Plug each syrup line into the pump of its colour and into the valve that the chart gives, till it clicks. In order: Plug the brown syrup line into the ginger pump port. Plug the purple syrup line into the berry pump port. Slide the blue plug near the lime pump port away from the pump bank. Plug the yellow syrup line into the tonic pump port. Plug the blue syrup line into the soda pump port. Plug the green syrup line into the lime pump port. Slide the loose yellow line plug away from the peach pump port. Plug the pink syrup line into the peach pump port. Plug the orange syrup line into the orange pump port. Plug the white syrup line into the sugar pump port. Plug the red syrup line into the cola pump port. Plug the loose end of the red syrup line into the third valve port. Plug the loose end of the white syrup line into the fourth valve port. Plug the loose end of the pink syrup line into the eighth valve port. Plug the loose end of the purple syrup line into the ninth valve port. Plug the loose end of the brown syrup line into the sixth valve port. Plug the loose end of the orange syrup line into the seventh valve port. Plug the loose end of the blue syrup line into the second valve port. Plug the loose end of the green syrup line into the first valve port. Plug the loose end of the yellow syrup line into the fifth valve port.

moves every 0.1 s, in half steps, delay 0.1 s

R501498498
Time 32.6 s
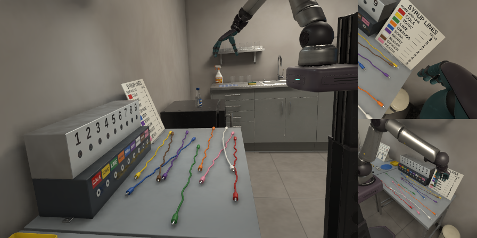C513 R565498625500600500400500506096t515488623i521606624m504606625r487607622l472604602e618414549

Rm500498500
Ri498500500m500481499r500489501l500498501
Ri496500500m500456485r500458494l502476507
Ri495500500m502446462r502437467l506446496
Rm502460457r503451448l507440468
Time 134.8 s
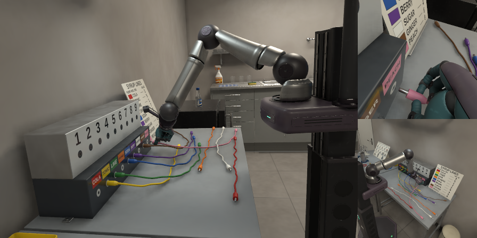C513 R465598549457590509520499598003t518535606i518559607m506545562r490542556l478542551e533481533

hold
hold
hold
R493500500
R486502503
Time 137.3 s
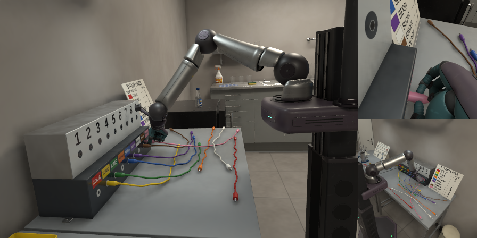C513 R459596550457589516536501593002t513535606i518559607m506545562r490543556l478542551e529485530

R492498502503488507500
R497498501501480506500
R499498502502482504500
R497498501501490503500
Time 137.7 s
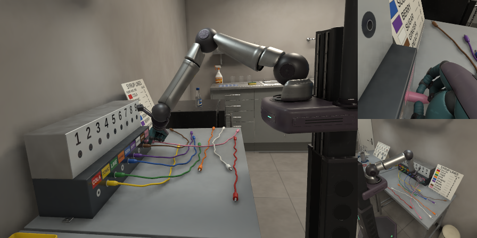C513 R458596550452587514529501596003t514535606i518559607m506545562r490543556l478542551e529484531

hold
hold
hold
R500498500500494500500
R504500498499492502500
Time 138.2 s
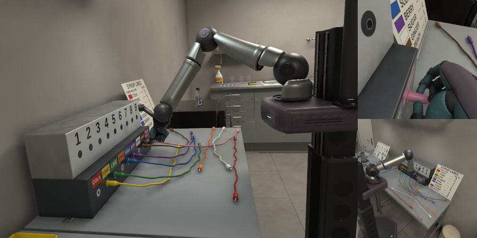C513 R459596550452587513527501596003t514534606i518559607m506545562r490543556l478542551e530483531

R504500498499492502500
Rt503513493i503487493
Rt500505498i501495498
Rt499499500i500501500
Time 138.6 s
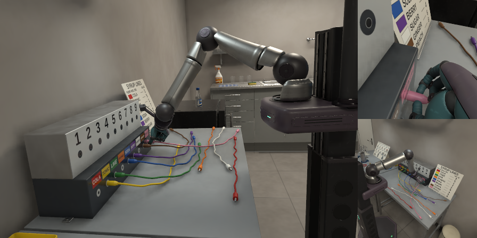C513 R459596550451586511523501597003t516534606i518559607m506545562r490543556l478542551e531483532

Rt499497500i499503500
Rt499495500i499504500
Rt500492500i499508500m500499505r500498504l501498502
Rt502495501i499507500m500498507r500499503l501497503
Rt502498500i500504500m500499508r500498506l500498505
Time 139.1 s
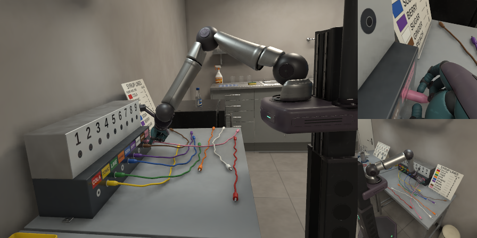C513 R459596549451586511523501597012t515528606i518565608m506545563r490542556l478541552e531483532

R504494501i500501500m500500506
R513472499i500499500m500500505l500500502
R526450493501496498500r500500502l501500502e528456505
R544440477501484496500r500500502
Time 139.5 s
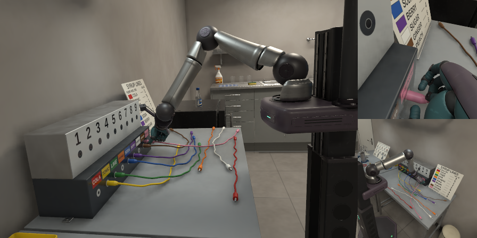C513 R459595549451586511523501597015t517526606i517568608m506543573r490540562l478539556e532481532

R557448459502470494500r500500502l500500502
R561466445504462493500r500500502l500500502
R561480437504458493500r500500502
R558490435504456493500
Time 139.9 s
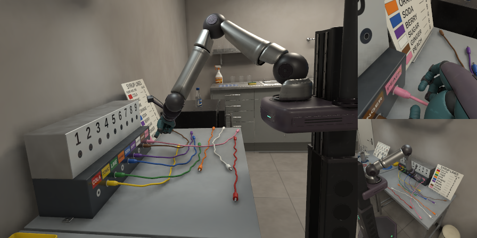C513 R468586543452588505508499600014t517526606i517568608m506543574r490540565l479539559e539469531

R557492437503456492500
R556492439502456494500
R556492439502456494500e531476504
R555494436503456495500e530480506
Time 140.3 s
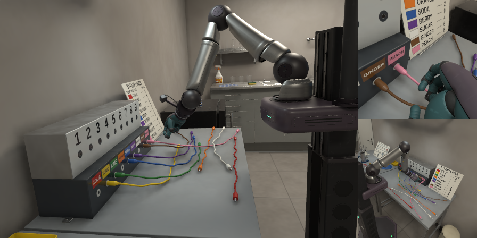C513 R479584531456590494480497598014t517526606i517568608m506543574r490540566l479539559e544463530

R555494436504456493500e528482505
R555492436503456495500e528480502
R556492439502456494500e527480503
R554492437502456494500e525480502
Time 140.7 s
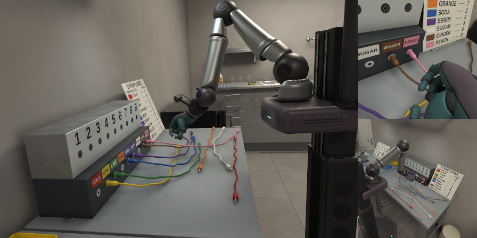C513 R489583519463592485454496589014t517526606i517568608m506543574r490540566l479539559e550459530

R555494436503456492500e523482501
R555494436504456493500
R556496434503456495500
R552502436502456494500
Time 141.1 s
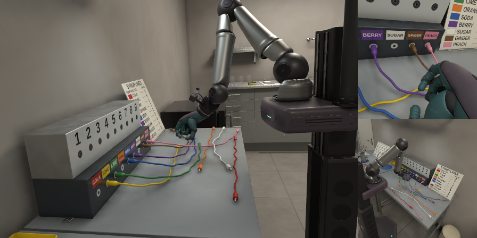C513 R499582507472593478431497572014t517526606i517568608m506543574r490540566l479539559e554456530

R550510440502456494500
R547522445504456493500
R545538448503456495500
R535560458503458495500
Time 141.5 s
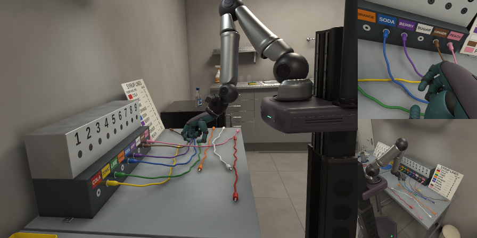C513 R508584496483595474414498551014t517526606i517568608m506543574r490540566l479539559e554456531

R526578469502462497500
R514580483504472498500
R504570493503480499500e466582537
R503544499
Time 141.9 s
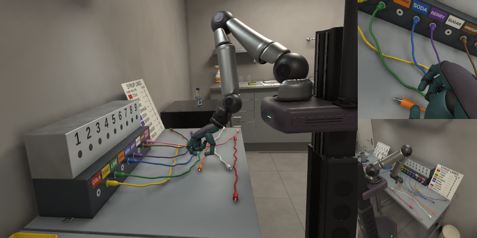C513 R513596490492596473404500529014t517526606i517568608m506543574r490540566l479539559e546470539

hold
hold
hold
R494510501501498498500
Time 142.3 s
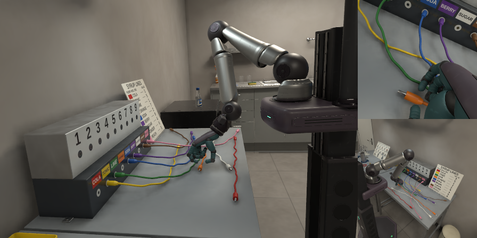C513 R514602490493596473403499524014t517526606i517568608m506543574r490540566l479539559e544477542

R490522501501496498500
R490530501
R494528501
R500518500
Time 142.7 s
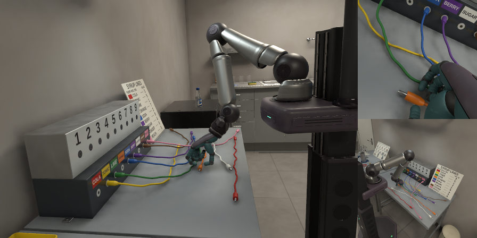C513 R512605490494596473403500523014t517526606i517568608m506543574r490540566l479539559e542479542

hold
R503502499
Rt501505500i501495500
hold
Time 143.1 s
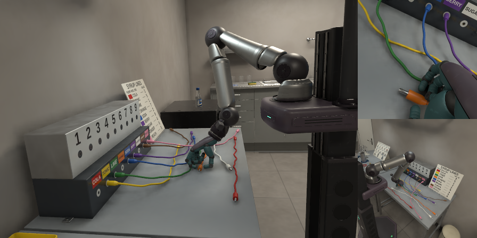C513 R512608490494596473403500522015t517526606i517568608m506543574r490540566l479539559e541482543

hold
Ri500495500
Ri500495500
Rt500501501i501495500
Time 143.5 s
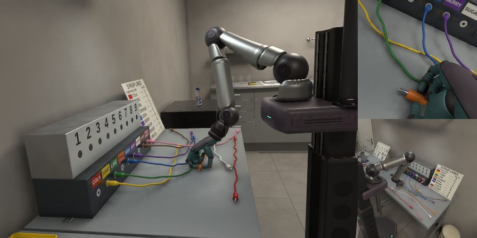C513 R512608490494596474403500522008t518531606i518564608m506543574r490540566l479539559e541482543

Rt500503500i501494499
Rt500503500i501494499
R504498498t500499499i500499499
R504476498t501506497i501492496m500500499r500500499l500500499
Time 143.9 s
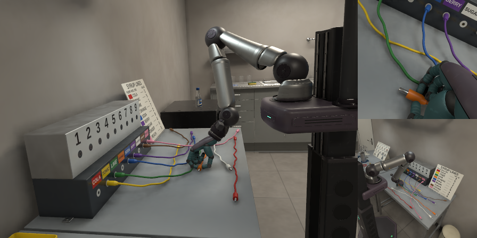C513 R512608490493596474403500522004t518533607i518560608m506543574r490540566l479539559e541482543

R506454499t501514493i502486492m500500497r500500497l501500497
R503440499t502518490i503483489
R503444499m500500497r500500497l501501497
R501462498t502517491i504483490m500500497r500500497l501500497
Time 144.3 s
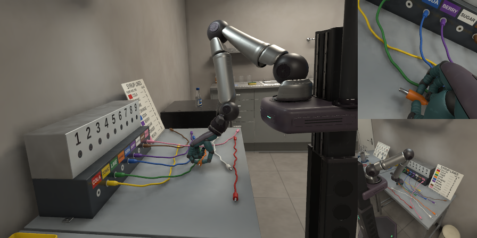C513 R512601490494596474403500522002t518534606i518559607m506543571r490540563l479539557e544474540

Rm500500497l500500498
Ri503483489m500500497r500500497l500500498
hold
Rm500500497r499501497l500501498
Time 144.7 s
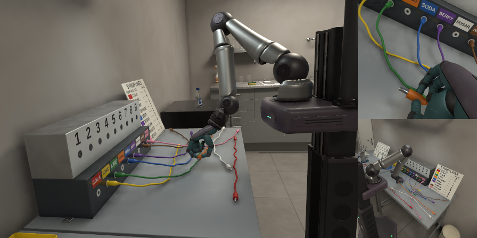C513 R512596490494596474403500522002t518535606i518559608m506543568r491540560l479539554e547469538

R500498500500502500500
R492492497499508502500
R481484492499518502500t501517490m500501498r500501499l500501499
R468474486496530502500
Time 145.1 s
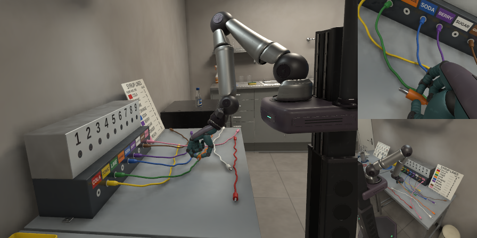C513 R512596490493596473403500524002t518535606i518559608m506543565r490541558l479540552e546468538

R461468483496538502500
R457468478496542502500m500501499r500501499l500501499e474478446
R455472477498542503500
R455476477498542503500
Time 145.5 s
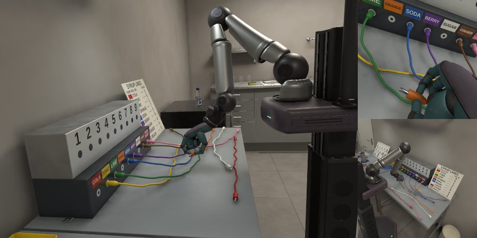C513 R504591487487595473410500544002t518535605i518559608m506545563r490542557l478541551e543464529

R456480480497542505500
R454482479497542505500
R456486480498544503500
R454490479498544503500
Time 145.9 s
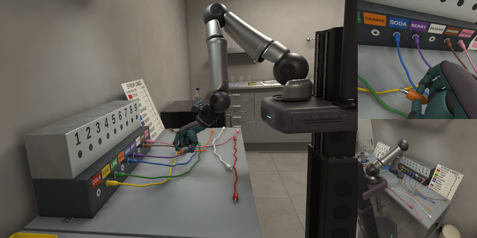C513 R495587483477594476425499566002t518535605i518559608m506545563r490542556l478542551e537463520

R454492479498544503500
R454494479498542506500
R455496477498542506500e463528466
R455498477498542506500
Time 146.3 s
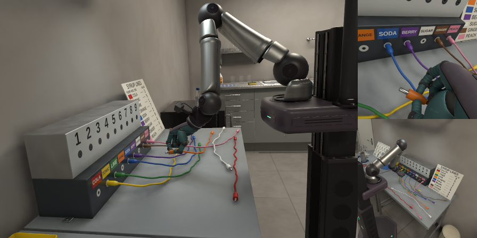C513 R486586479469593482446499584002t518535605i518559608m506545563r490542556l478542551e531465511

R453498476498542503500
R453500476498542503500
R452502478498544506500
R450504478498544506500t502516492i504482488r500501499
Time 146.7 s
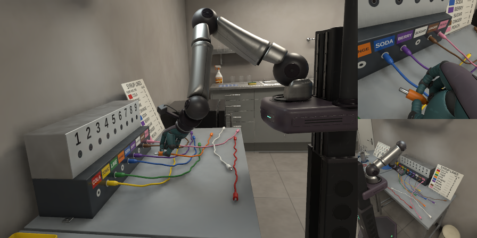C513 R477586475463592490471499596002t518535605i518559608m506545563r490542556l478542551e525470505

R447506479498542506500
R440514482499542504500
R432524486499538504500
R430536494499530504500
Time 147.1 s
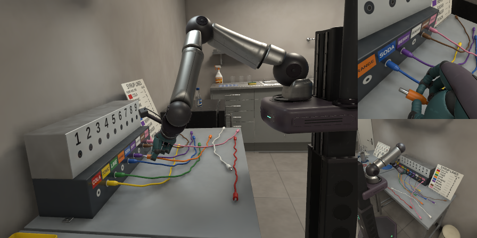C513 R467587472458591500498499600002t518535605i518559608m506545563r490543555l478542551e518478498

R431542502498522503500
R441542509499514502500
R453536512499508502500
R473522508
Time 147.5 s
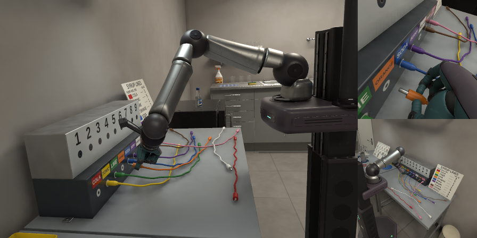C513 R454595471457590506514500599002t518535605i518559608m506545563r490543555l478542551e513490493

hold
hold
hold
hold
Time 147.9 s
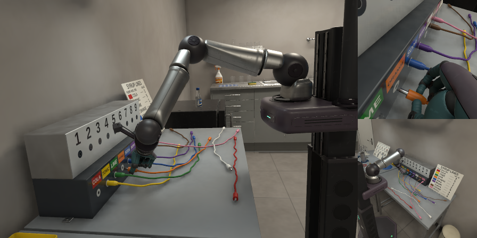C513 R450598472457590507515500599002t518535605i518559608m506545563r490543555l478542551e512494492

hold
R497498505
R493496507
R490496508
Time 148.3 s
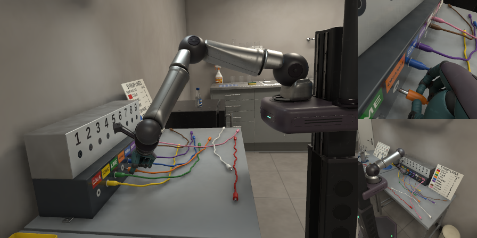C513 R450598472457590507515500599002t518535605i518559608m506545563r490543555l478542551e512494492

R492494504500502500500
R494492501500504500500
R496490499500506500500
R496488499500510500500
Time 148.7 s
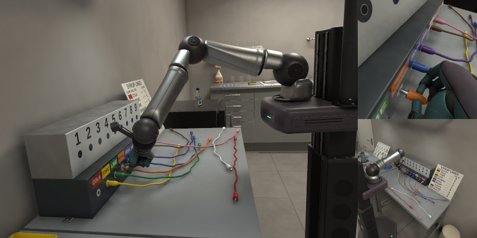C513 R448597473457590507516500599002t518535605i518559608m506545563r490543555l478542551e512494492

R493488500500510500500
hold
R496494499499504502500t502515492i505481486
R497494501
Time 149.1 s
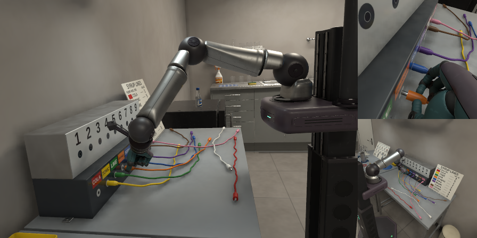C513 R448596473458590509521500598002t517535606i518559609m506545563r490543555l478542551e511495491

hold
hold
R493494503500504500500
R488494504500510500500
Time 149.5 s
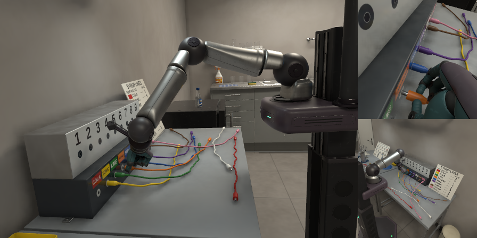C513 R448596473458590509522500597002t518535606i518559609m506545563r490543555l478542551e511495491

R483494503501514503500
R483494503501514503500
R481494507501512506500
R478494507501512506500
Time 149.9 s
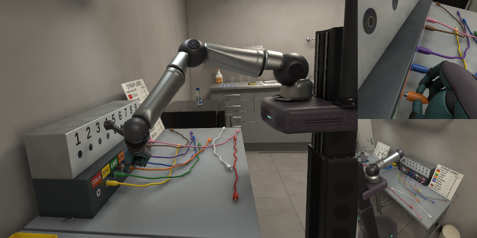C513 R446595473458590513529500596002t516535605i518559609m506545563r490543555l478542551e511497489

R478496507501510506500
R481496507501506506500
R486494507503504507500
R487496506502500508500t505516491i504482488
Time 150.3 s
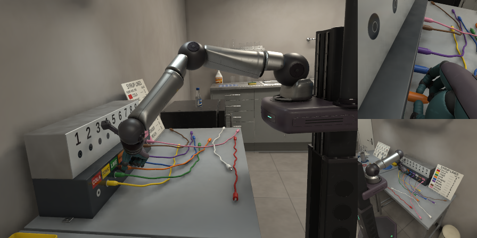C513 R444595473457589516535500594002t514535605i518560609m506545563r490543555l478542551e510499487

R494496506502490508500
R502498504501480506500
R502498504502482504500
hold
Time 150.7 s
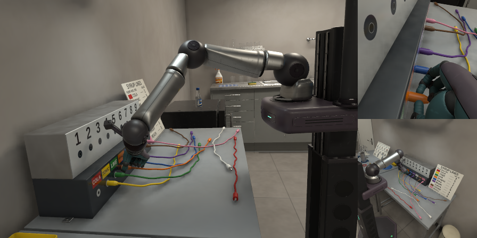C513 R444595473453587514530501595002t514535605i518559609m506545563r490543555l478542551e511497488

hold
hold
hold
R503498502500496500500
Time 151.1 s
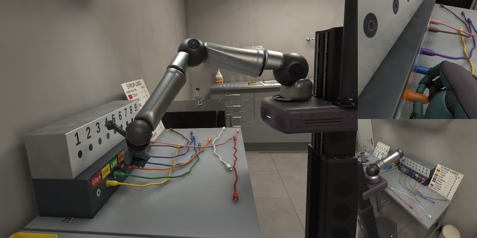C513 R444595473452587513526500597002t515535605i518559609m506545563r490543555l478542551e511496488

R506500502500492500500
R506500502500492500500
Rt502513493i503486491
Rt500505498i501495498
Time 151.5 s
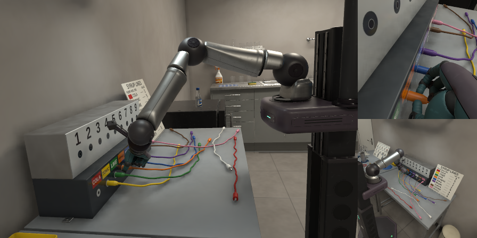C513 R445595473451587511522500597003t517535605i518559608m506545563r490543555l478542551e511495489

Rt499499500i500501500
Rt499497500i500503500
Rt499495501i499505500
Rt500492501i499509499m500499505r500498504l500498504
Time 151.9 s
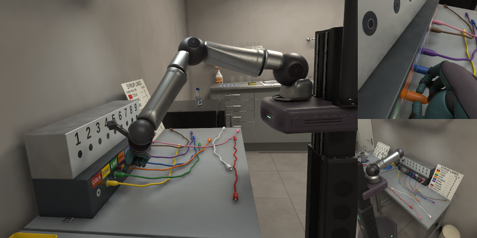C513 R445595473451587511522500598006t516533606i518562609m506545563r490543555l478542551e511495489

Rt501494500i499506499m500498507r500499503l500499503
Rt501497500i500503499m500498508r500498506l501498506
R503494502t501500500i500499500m500500506l501500503
R509480501i500499500l500500503
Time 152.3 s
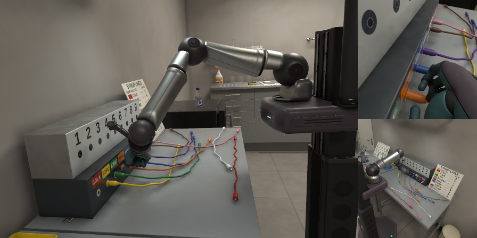C513 R445596473451587511522500598015t516526606i517568608m506543571r490541561l478540556e511495489

R518460498m500501502r500500502l500500502
R534438496r500500502e515454517
R546426492m500500501r500500502
R558424493r500500502l500500501
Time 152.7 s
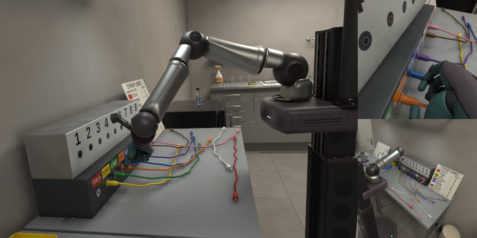C513 R449588472451587511522500598015t517526606i517568608m506544573r490540564l478540558e513490491

R562430491r500500502
R556444492
R542460495l501499501
R524478497
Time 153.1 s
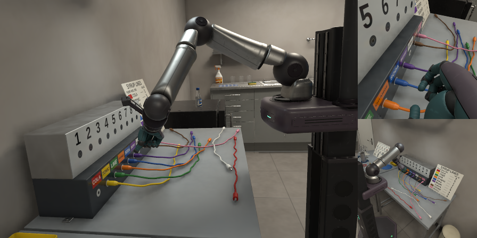C513 R459576471451586511522500598014t517527606i517568608m506544574r490540566l478540559e518478494

hold
R504496501
hold
hold
hold
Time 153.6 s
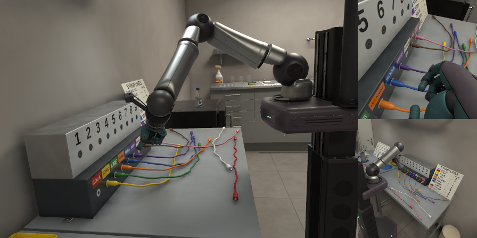C513 R461574470451587511522500598014t517527606i517568608m506544574r490540566l479539560e519476494

hold
B497506500
B492518500
B487531500
B483541500
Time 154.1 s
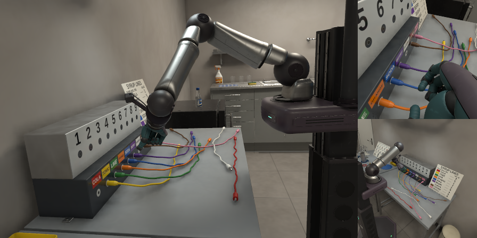C513 R462574468451587511522500598014t517527606i517568608m506544574r490540566l479539560e520476491

B479549499
B477555499
B476557500
B476556500
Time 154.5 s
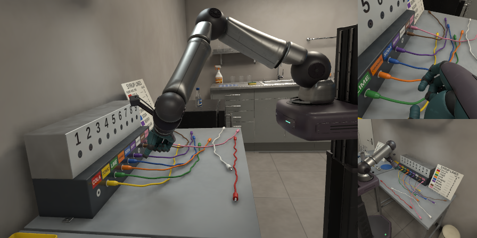C513 R469574446451587511522500598014t517527606i517568608m506544574r490540566l479539560e528476470

B478552499
B481546499
B484537500
B489526500
